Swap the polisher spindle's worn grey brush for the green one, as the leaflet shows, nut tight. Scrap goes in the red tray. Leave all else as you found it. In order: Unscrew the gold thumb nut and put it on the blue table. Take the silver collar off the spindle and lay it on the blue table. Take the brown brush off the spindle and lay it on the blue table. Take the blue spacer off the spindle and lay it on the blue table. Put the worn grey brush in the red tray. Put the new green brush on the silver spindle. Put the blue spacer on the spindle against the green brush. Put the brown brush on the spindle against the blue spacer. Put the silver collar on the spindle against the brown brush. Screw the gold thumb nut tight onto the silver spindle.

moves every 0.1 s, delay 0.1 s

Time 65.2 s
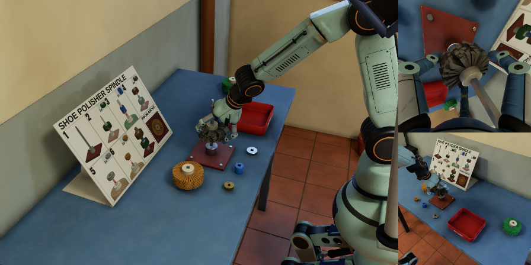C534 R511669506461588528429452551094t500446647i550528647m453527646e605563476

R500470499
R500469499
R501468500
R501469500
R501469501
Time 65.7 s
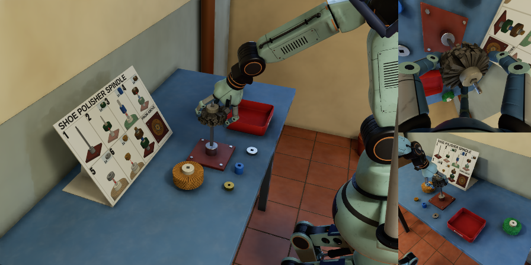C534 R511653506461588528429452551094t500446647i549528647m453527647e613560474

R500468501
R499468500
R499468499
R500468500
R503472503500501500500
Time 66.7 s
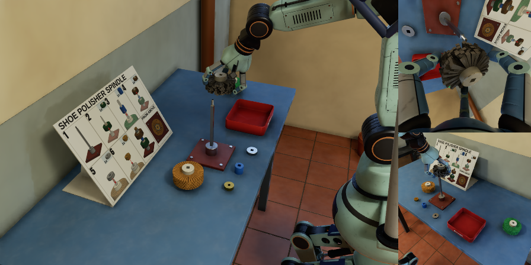C534 R521633519465588532436452560094t500446647i549528647m453526647e623558471

R528523537501515500500
R528527538500516499500
R527528539500516499500
R527527539501517500500
R527528537501517500500i477489497m523488496
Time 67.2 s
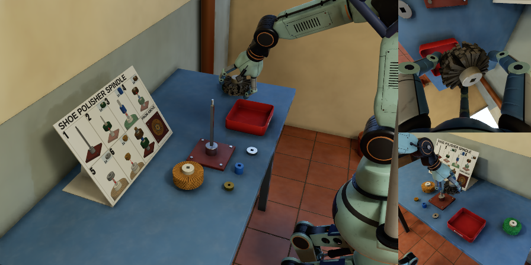C534 R536647540475588541456452576094t500446647i549528647m453526647e620559472

R526530536501516500500
R525532536500516499500
R522531534500514499500
R521534532501513500500
R520536530501512500500
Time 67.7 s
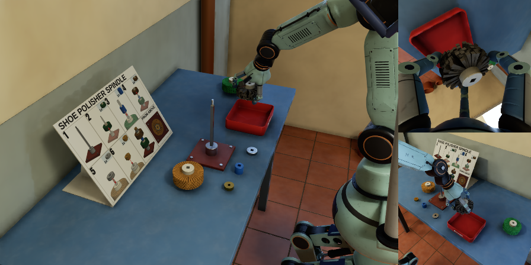C534 R549664559488588546478453585094t500446647i549528647m453526647e610562480

R515532521501509500500
R508524511501505500500
R503513504
R501504501500501500500
hold
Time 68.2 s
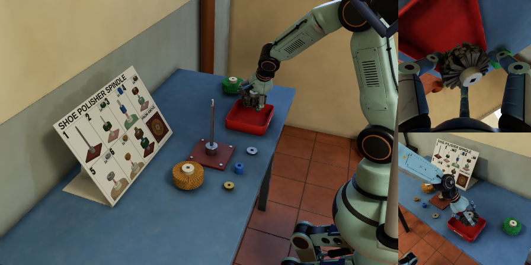C534 R554675565492588547487452587093t500446647i549528647m453526647e605565486

hold
R501508499
R502516499
R501520499
R500520499
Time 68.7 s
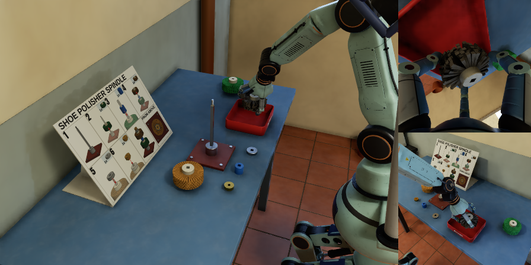C534 R554681565492588547487452587093t500446647i549528647m453526647e602566488

R500520499
R500518500
R500514500
R500511500t500512499i483491499m518492498
Rt500504500i494497500m506497500
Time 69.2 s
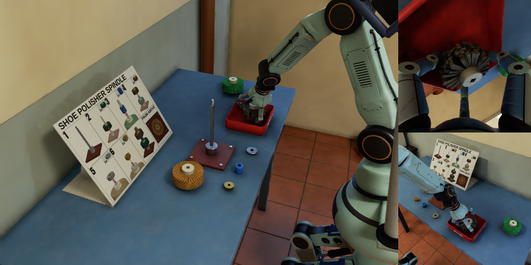C534 R554690565492588547487452587094t500446647i549528647m453526647e598569493

R500499500t500499500i501501500m499500500
R500495500t500497500i502502500m497501500
R500494500t500495500i504502500m496502500
Rt500490500i508505500m492506500
Ri505503500m493505500
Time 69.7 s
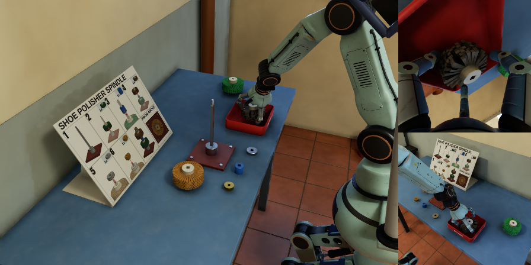C534 R554689565492588547487452587107t500439647i555531647m448529647e599569492

Rt500496500i501501500m496503500
hold
R500498499t500499500i501501500m498501500
R501489498
R502479497m499501500
R502472495
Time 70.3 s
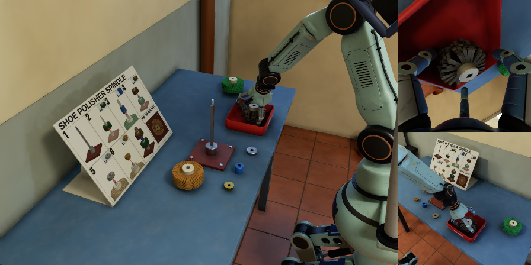C534 R555685564492588547487452587116t500434647i557533647m443533647e601567489

R501469495
R500471499500499499500
R499474506500497499500
R497481523500493500500
R494485539500490500500
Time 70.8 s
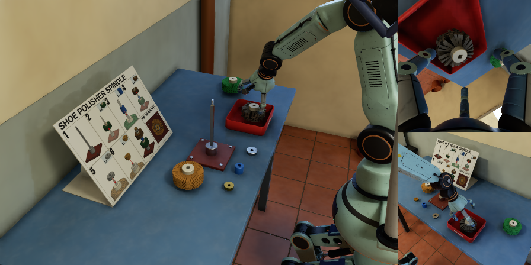C534 R555670565491588547483452586117t500434647i557533647m443533647e607564484

R493490550500486500500
R493493554500483500500
R494496556501482500500
R493498556501481500500
R493501554501481500500
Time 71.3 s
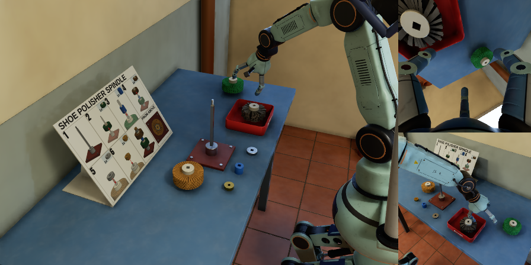C534 R551666589480588543463453580117t500434647i558534647m443533647e603569497

R493503555501481501500
R491508553501483501500
R490513549501485500500
R490517537501489500500
R492516523501493501500
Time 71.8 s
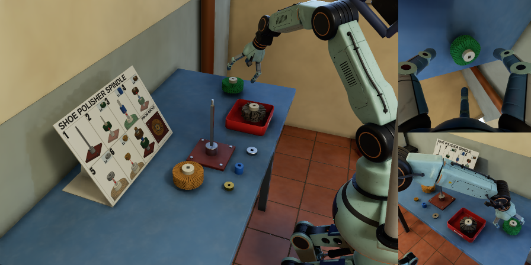C534 R546670620466588533438453562117t500434647i558534647m443533647e598588524

R496509510
hold
R500501500500500500500
hold
hold
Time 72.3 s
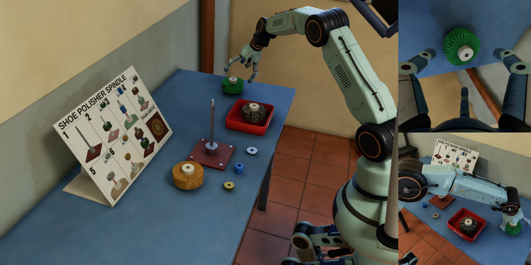C534 R544673624464588532435452560117t500434647i558534647m443533647e597592527

R496506497
R492513495
R492519499
R493523503
R493526505
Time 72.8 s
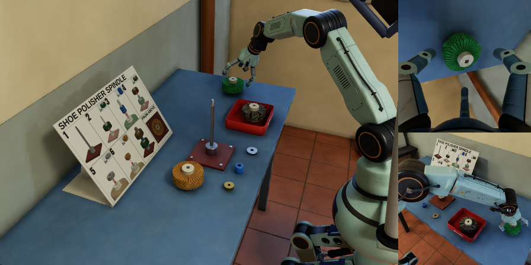C534 R541680624464588532435452560117t500434647i558534647m443533647e595595529

R493525506t500506500i497498500m503498500
R494520505
R496514504i496498500m504498500
R498508502i496498500m504498500
R500505501i496498500m504498500
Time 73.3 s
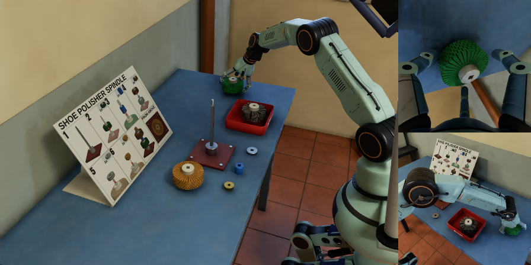C534 R538690626464588532435452560109t500439647i555532647m446531647e593601533

R500503501t500501500i496498500m504498500
R500503501t500502500i496497500m504498500
Rt500503500i496497500m504498500
Rt500503500i496497500m499500500
Rt500503500i501500500m499500500
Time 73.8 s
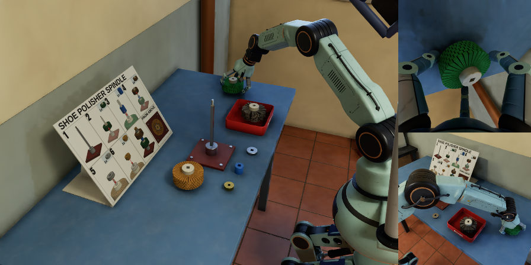C534 R538691626465588532435452560099t500442646i550529647m450529647e593602533

Rt500503500
Rt500499500i499499500m501499500
R500501500t500505500i490494500m509494500
Rt500512500i481489499m518489499
Rt500517499i476487497m523487497
hold
Ri478487497
R500499500
R500491499
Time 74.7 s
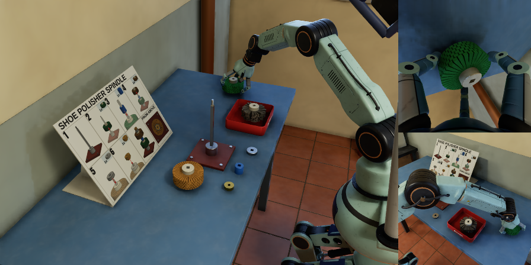C534 R538692626464588532435452560094t500446647i548527647m451528646e593602533

R499481497m522488498
R496471485
R493467472
R491467462
R491470458500499499500
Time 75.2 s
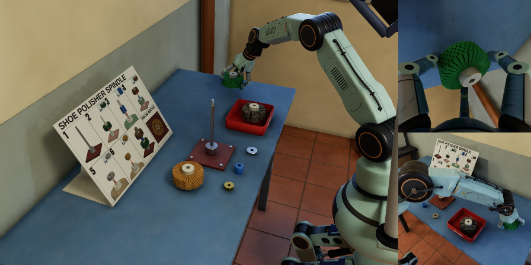C534 R536679618464588532436452559094t500445647i548527647m452527647e594589523

R491472456
R491473455
R490474454499499500500
R489475454
R490475454
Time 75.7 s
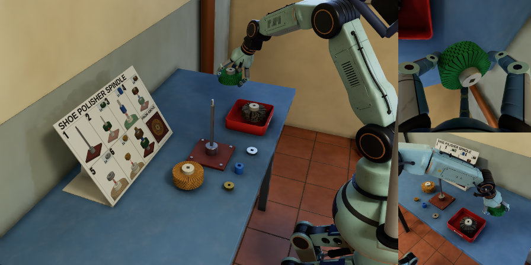C534 R531664594464588532435452558094t500445647i548527647m452527647e597574504

R490474452500499500500
R490475452
R489477452499499500500
R489478452
R490477452499499500500
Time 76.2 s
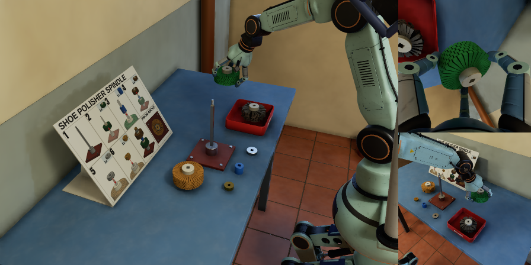C534 R525651567463587532434452558094t500445647i548527647m452527647e605565486

R489476452
R488476452499499500500
R488476452
R489477453499499499500
R489479452
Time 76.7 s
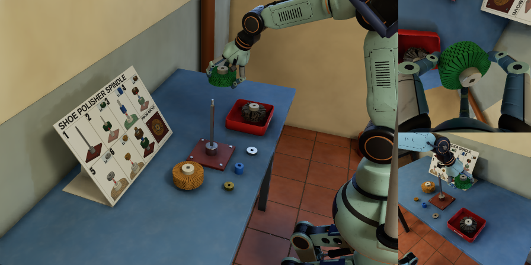C534 R519638541463588531434452557094t500445647i548527647m452527647e614560475

R489481451500499500500
R489483450
R488485449499499500500
R488490453
R489497461499499500500
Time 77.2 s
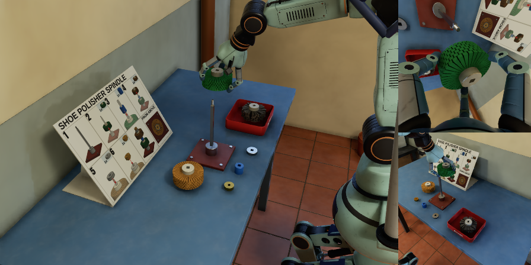C534 R513629514463588531433452556094t500445647i548527647m452527647e619559473

R494506477
R498512491
R500509498
R500504500i478487497m521487498
hold
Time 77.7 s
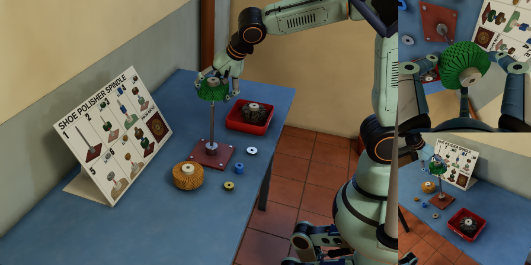C534 R511632506463588530432452556094t500445647i548527647m452527647e618559473

hold
R500501501
R499503501
R499507501
R500509501
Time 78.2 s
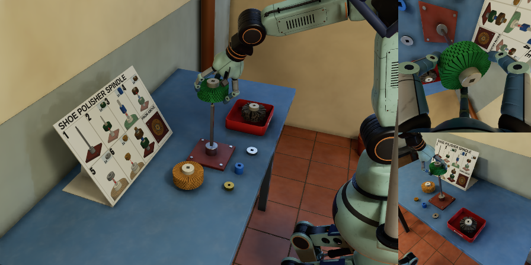C534 R511634506463588530432452556094t500445647i548526647m452527647e617559473

R500510501
R500510500
R500510500
R500510500
R500511501
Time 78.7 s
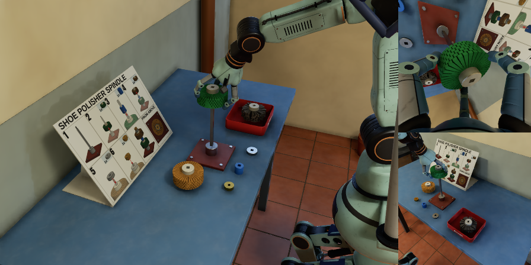C534 R511640506463588530432452556094t500445647i548526647m452527647e616560473

R500513500
R499520501
R500525501
R500528500
R500531500
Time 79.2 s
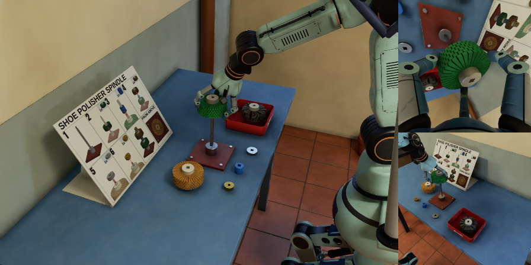C534 R511651506463588530432452556094t500445647i548526647m452526647e612561474

R500531501
R500529501
R500529501
R500528501
R500529501
